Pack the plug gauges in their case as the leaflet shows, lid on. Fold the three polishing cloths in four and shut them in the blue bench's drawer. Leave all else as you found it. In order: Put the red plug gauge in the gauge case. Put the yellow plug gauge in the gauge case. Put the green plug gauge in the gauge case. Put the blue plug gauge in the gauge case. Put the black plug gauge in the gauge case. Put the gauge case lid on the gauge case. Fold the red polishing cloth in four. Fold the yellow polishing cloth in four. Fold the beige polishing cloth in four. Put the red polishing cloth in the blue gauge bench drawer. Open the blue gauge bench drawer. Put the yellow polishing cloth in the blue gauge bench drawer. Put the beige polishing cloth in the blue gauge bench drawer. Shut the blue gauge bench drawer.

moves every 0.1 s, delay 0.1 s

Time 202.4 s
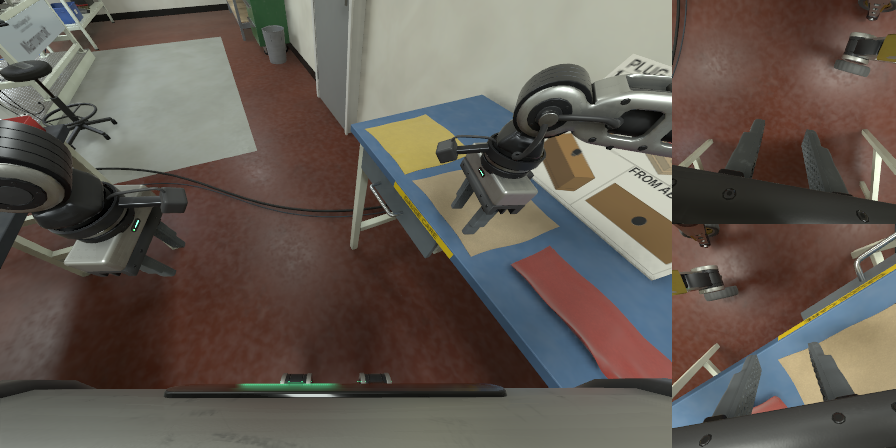C553 R565586319500600500498500600050e624524273 L434587299500599511501511401040e375527258 E500554

B500500566
B500500561
B500500554
B500500547
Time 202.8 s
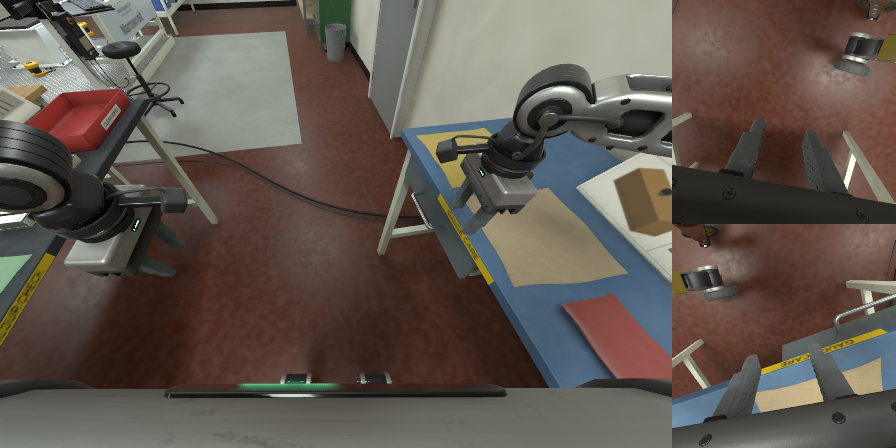C553 R565586319500600500498500600050e623524274 L434587299500599511501511401040e375527257 E500554

B500500541
B500500533
L501500500 B500500525
R501500500 B500500516
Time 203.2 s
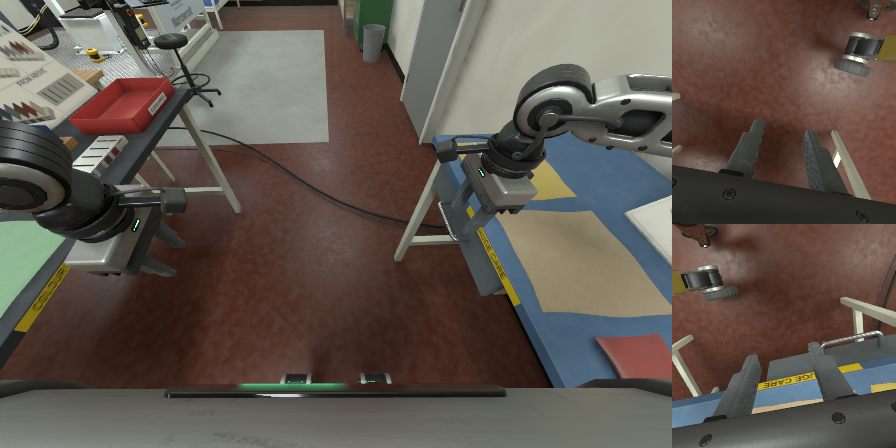C553 R565586319500600500498500600050e623524275 L434587299500599511501511401040e374527255 E500554

L501500501 B500500508
B504500502
B512500499
B523500499
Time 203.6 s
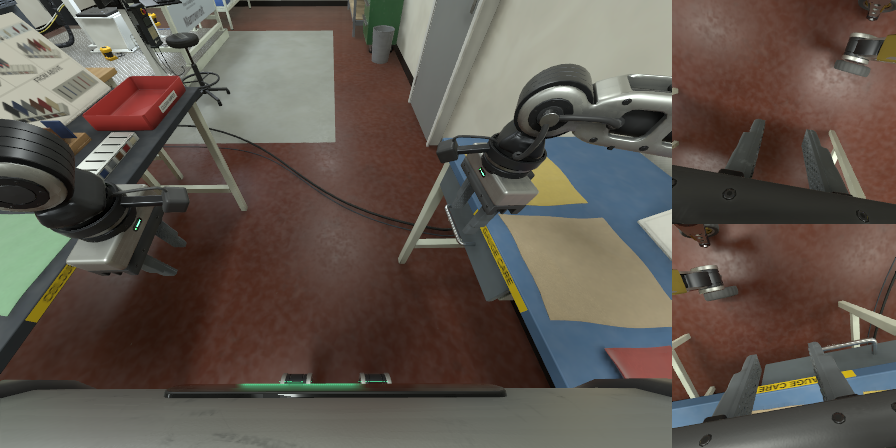C553 R565586319500600500498500600050e622524276 L435587300500599511501511401040e374527255 E500554

B534500500
R500501501 B543500500
B551500499
B557500499
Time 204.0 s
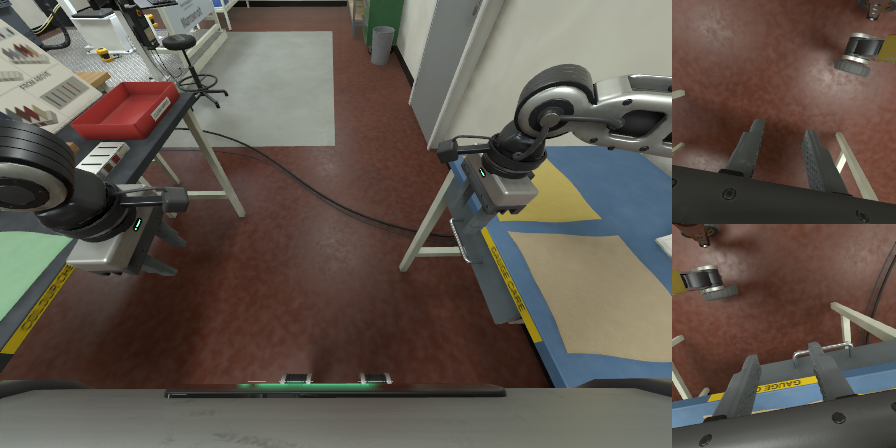C553 R565586319500600500498500600050e623524273 L435587300500599511501511401040e374527252 E500554

B561500499
B564500499
B565500499
B563500500
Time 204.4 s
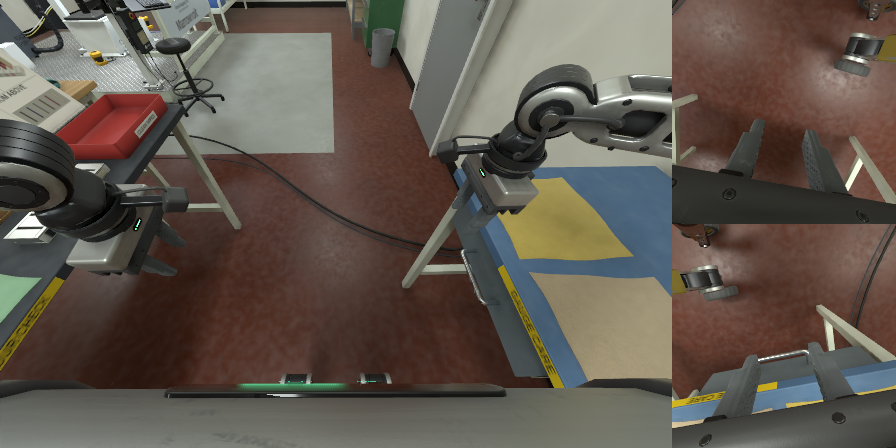C553 R565586319500600500498500600050e623524272 L435587300500599511501511401040e374527251 E500554

B560500500
B555500499
B549500499
B541500499
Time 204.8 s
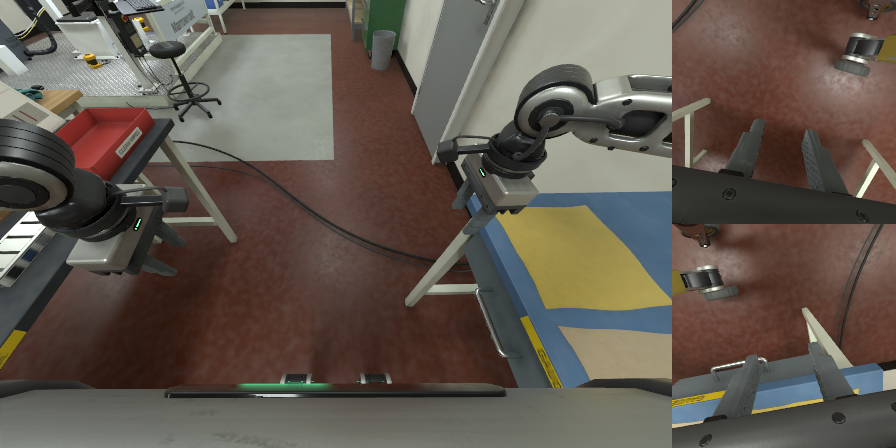C554 R565586319500600500498500600050e622524273 L435587300500599511501511401040e374527252 E500554

B531500500
B521500500
B511500500
B503500498
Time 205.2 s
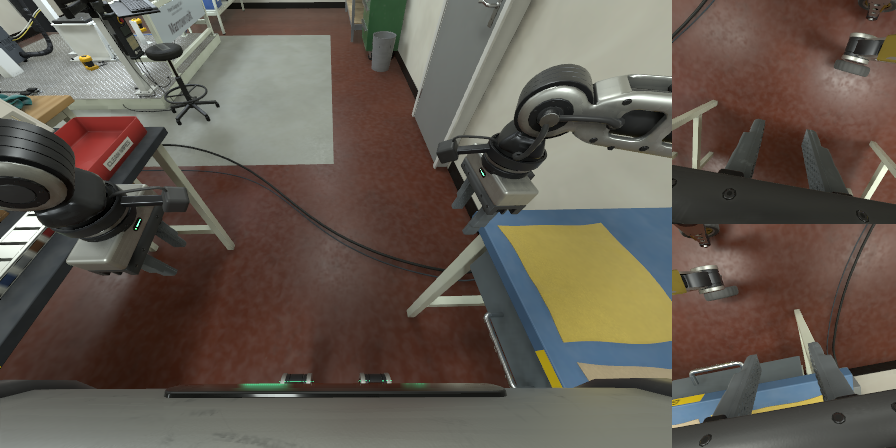C554 R565586319500600500498500600050e623524275 L435587300500599511501511401040e374527254 E500554

B500500493
B502500486
B504500479
R501500501 B505500473
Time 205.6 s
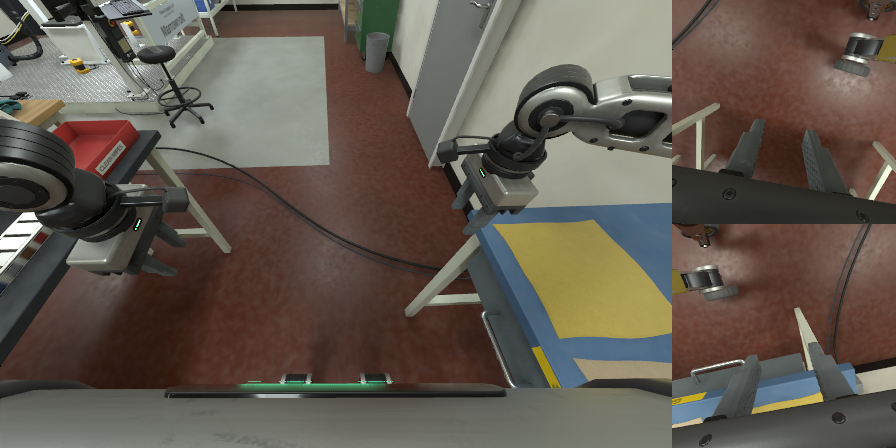C553 R565586319500600500498500600050e623524276 L435587300500599511501511401040e374527255 E500554

B506500467
B508500460
B509499454
R500501500 L501500501 B509499449
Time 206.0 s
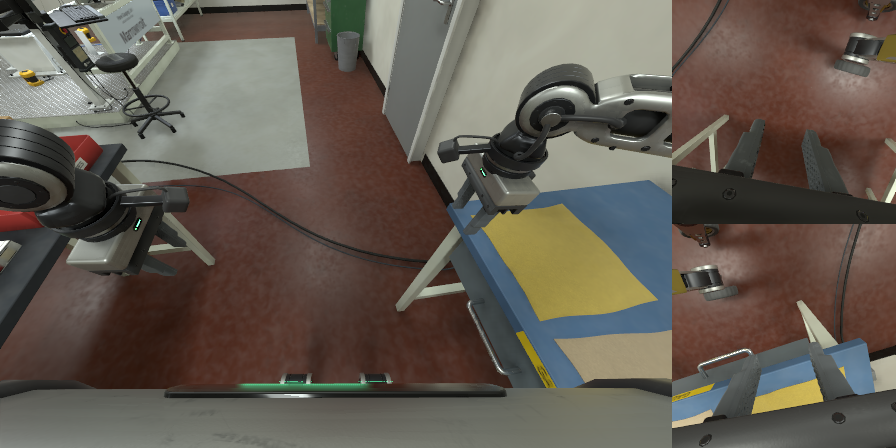C553 R565586319500600500498500600050e622524277 L435587300500599511501511401040e374527252 E500554

R501500499500501500500 B510500444
B511500439
B511499435
B512499431
